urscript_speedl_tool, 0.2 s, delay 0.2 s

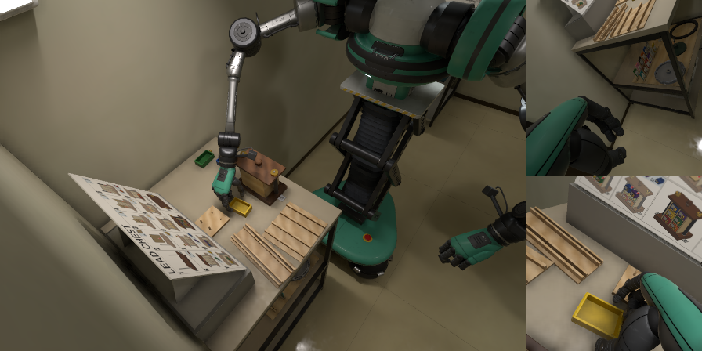R -175 837 567, 21 97 -9, -53 3 -85, 37, tips 15 11 125, 15 82 126, 7 44 74, -10 40 66, -21 39 59. L 457 827 336, 0 100 0, 98 0 18, 13, tips 15 -33 124, 24 -61 125, 7 -61 125, -10 -40 66, -21 -39 60. Base. Camera 1672, -7 78 63, 100 9 0

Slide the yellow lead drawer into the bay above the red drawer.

speedl(in_tool([-0.002, 0.002, 0.013, 0.00, 0.00, 0.00]), a=5) # right
rq_move(156) # right
set_thumb([0.000, 0.000, 0.000]) # right
set_index([0.000, 0.000, 0.000]) # right
set_middle([0.000, 0.000, 0.000]) # right
set_ring([0.000, 0.000, 0.000]) # right
set_little([0.000, 0.000, 0.000]) # right
speedl(in_tool([0.000, 0.000, 0.000, 0.00, 0.00, 0.00]), a=5) # left
rq_move(220) # left
set_thumb([0.000, 0.000, 0.000]) # left
set_index([0.000, 0.000, 0.000]) # left
set_middle([0.000, 0.000, 0.000]) # left
set_ring([0.000, 0.000, 0.000]) # left
set_little([0.000, 0.000, 0.000]) # left
set_base([0.000, 0.000, 0.00])
